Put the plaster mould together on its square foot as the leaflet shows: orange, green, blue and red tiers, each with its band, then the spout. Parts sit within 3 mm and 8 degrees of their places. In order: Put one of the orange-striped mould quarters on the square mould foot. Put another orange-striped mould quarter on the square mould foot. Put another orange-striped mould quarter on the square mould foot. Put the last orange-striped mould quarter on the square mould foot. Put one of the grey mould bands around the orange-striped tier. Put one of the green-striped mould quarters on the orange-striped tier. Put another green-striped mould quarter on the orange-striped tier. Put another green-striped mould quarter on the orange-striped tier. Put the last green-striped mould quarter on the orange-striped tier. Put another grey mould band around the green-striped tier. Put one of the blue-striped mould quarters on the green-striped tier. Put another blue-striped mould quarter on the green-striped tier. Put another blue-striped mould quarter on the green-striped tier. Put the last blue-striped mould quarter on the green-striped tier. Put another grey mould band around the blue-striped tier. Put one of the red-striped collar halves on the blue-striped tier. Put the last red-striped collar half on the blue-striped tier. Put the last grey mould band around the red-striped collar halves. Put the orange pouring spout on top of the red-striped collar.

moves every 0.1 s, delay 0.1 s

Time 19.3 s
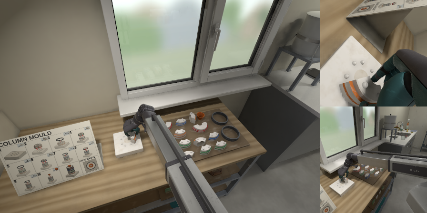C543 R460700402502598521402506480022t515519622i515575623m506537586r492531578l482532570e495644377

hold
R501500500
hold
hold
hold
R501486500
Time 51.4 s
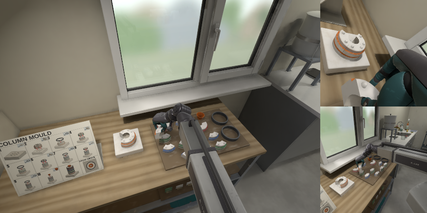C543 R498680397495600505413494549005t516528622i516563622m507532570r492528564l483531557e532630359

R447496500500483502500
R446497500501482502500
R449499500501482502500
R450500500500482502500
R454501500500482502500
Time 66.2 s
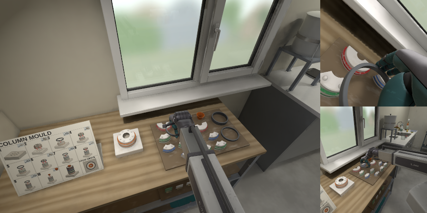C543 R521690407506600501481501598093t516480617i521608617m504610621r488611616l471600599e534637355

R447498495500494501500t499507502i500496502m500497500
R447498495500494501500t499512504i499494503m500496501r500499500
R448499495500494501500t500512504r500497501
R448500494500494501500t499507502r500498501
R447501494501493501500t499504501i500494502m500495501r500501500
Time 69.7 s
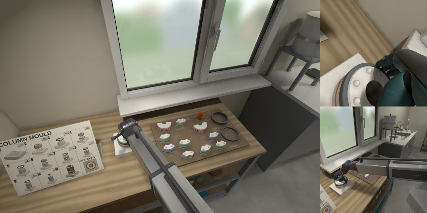C543 R449700399503600503449499586093t516481617i522610616m504612620r487609617l471600599e479646354

Rt498498499i500501499m500501499r500501499
Rt501498499i500502499r500502499l500502499
Rt500494498i500505496m500505497r500506497l500505497
Rt501493495i500509492m500509492r500510493l500509494
Rt500493494i500511491m500509492r500507494l500512491
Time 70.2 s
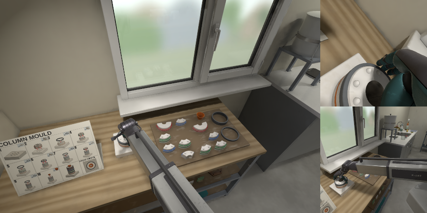C543 R449700399503600503449499586093t516475615i522614614m504615618r487613615l471604597e479646354

Rt499496496i500506495r500507495
Rt501494496i500501499r500504497l500505495
Rt503497498l499504496
R501494500t503500499
R501484500m500500501
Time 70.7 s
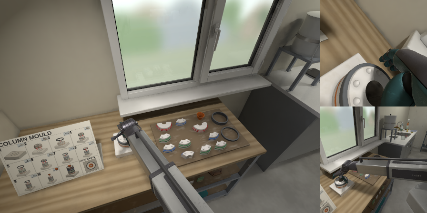C543 R449700399503600503449499586093t515472612i522621608m504623611r487622608l471615587e479646354

R502479500
R502479501
R501485501
R501493501
hold
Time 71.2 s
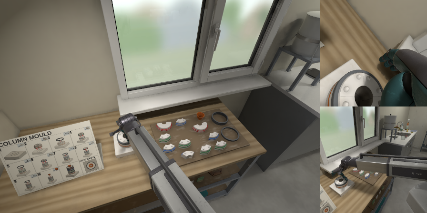C543 R449691399503600503449499586093t515472612i522621608m504623612r487622608l470617586e479638354

hold
Rt500500501i499499501m500498500
Rt500504504i498495504m500485505r500493504l500499501
Rt501509508i496489508m500451503r500462509l500486511
Rt500514508i495486509m501430488r501428495l504449516
Rt500513505i496488506m502435476r503426474l509426496
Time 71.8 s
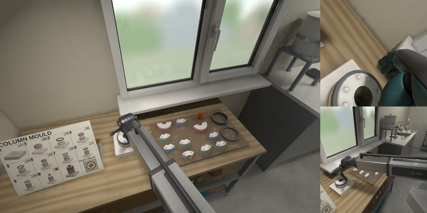C543 R449691399503600503449499586093t516481620i518611615m501575616r486583617l471598599e479638354

Rt501507502m505464476r505450466l510436476
Rt501504501l508465470
Rm500495492r501494490l503489483
Rt498501500m500496494l502497495
R509497500499501501500t499504500i500497502r500498494l501499496
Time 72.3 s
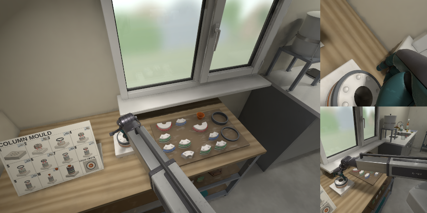C543 R449691399503600503449499586067t516490622i516604618m506538590r491533583l481533574e479638354

R522493500496503501500t499507500i500494502
R537492500495505501500t500510500i500491503
R547495499495506501500t500511499i500491502
R552497498495505501500t500510500i500492502
R553499499495505501500t499510500i499492502
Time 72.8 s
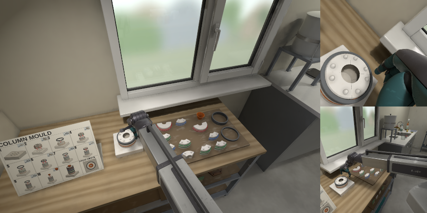C543 R469688398501600495456505590046t516503622i516592622m506536587r491532579l482532570e496634355

R552502499495505501500t499511500i499493501
R553503499495505501500i500492501
R553504499496504501500t500506500i500491501
R552505498496504501500t500504500i500492500
R552506498496505501500t501504500i500496500
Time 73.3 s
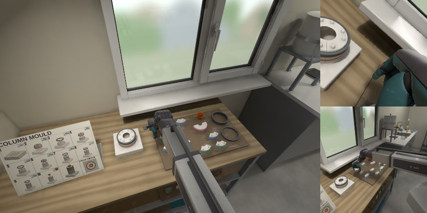C543 R498690397497599487464511593028t515515622i515580623m506536587r491532579l482532570e520635355

R553507499496505501500t500504500i500498500
R552508499495504501500t500499500i500498500
R552509498495504501500t500499500
R552511498496505501500t500501500
R551512499495506502500t500503499i500496500m500500499
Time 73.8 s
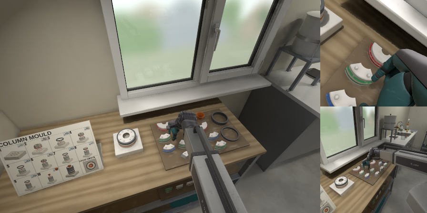C543 R523694395493598480471517594025t515517622i515577623m506536587r491532579l482532570e539637355

R545512499495506502500t501511498i501488499m500499497r500499496l501499498
R535511499496506501500t500501500i499500500m500501500r500500499l500500501
R523508500497504501500m500500501
R510504500r500500501l500501502
Ri500503500
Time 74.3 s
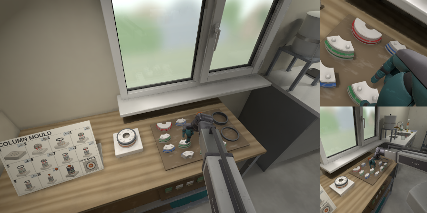C543 R542700395487596474479523595021t515520622i515575623m506536587r491532578l481532570e558642357

hold
hold
hold
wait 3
R501508500
R501515499
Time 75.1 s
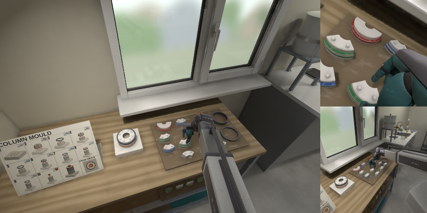C543 R542700395487596474479523595022t515520622i515576623m506536587r491532579l482532571e557642357

R502517499499500500500
R502515500
R501513500
R501510500
hold
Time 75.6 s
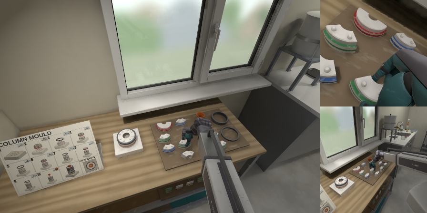C543 R542709394487595473479524595022t515520622i515576623m506536587r491532579l482532571e557649357

hold
R501500500t500502500i500498500
Rt500506500i500495500
Ri500495500
Rt500505500i500494500
Rt500504500i500494500
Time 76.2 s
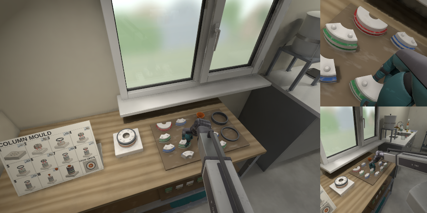C543 R542710394487595473479524595014t515525622i515571623m506536587r491532579l482532571e557650357

Rt500504500i500494500
Rt500504500i501494499
Rt500501500i500498500
Rt501506498i501495499m500500498r500499498l501500499
Rt501511496i501491498m500498496r500499496l501499496
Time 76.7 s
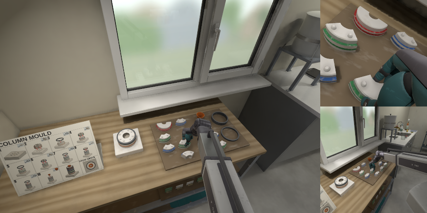C543 R542710394487595473479524595009t515527622i515566623m506536587r491532579l482532571e557650357

Rt501512496i502488498m500498496l502499496
Rm500498496r500499496l502499496
R501499500m500498496r500499496l502500496
R501498500i501490498m500498496r500499496l501499496
R501495500i501492498m500499496r500499496l501499496
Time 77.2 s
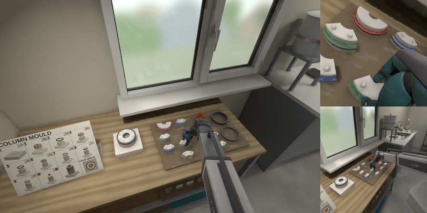C543 R542710394487595473479524595006t515527622i516563622m506533580r491530573l483531563e557650357

R501489500m501499496r500499496l501499496
R501483500m501499496r500499496
R501477501m500499496r500499496l500500498
R501474501t502512496m500499496r500499496l500501498
R501478500
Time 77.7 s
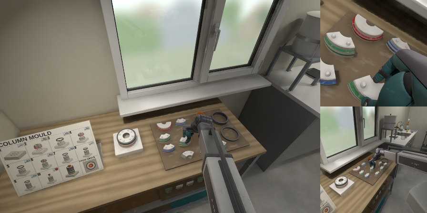C543 R542699394487595473479524595005t515527622i516563622m507531574r492528568l483530558e557642357

R502485500500500500500t502513496m500500497r500500496l500501499
R502492500
R501497500
Rm500501498r500501498
hold
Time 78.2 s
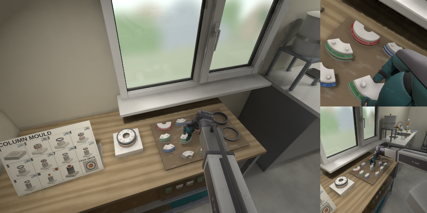C543 R542695394487595473479524595005t515527622i516563622m507531571r492528565l483531557e557638357

R500499500500501500500
R492493500500507500500
R483486501500514500500
R475484501500518499500
R470485500499518499500
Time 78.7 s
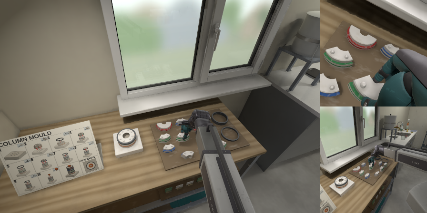C543 R534690395483596476497524597005t515527622i516563622m507532570r492529565l483531557e548634355

R465487500499518500500t503513496i500493498r500500498
R461487501500518500500
R457489501500518500500
R454491501499518500500
R451491501499519500500
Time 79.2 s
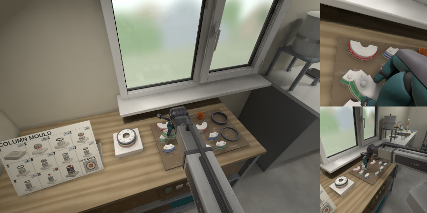C543 R514685395477595481527525593005t516527622i516563622m507532570r492529564l483531557e530629353

R450492501500519500500
R450494501500518501500
R449496501499518501500
R449497501499518500500
R449497501500518501500
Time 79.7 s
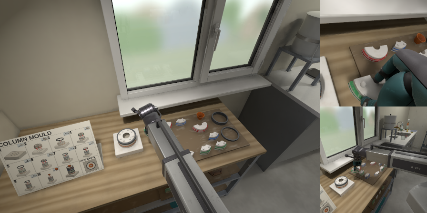C543 R482681396471595490561526575005t516527622i516563622m507532570r492529564l483531557e494626355

R451499501500519501500
R454500501499519501500
R456501501499518501500
R459502501499518501500
R463504501499518501500
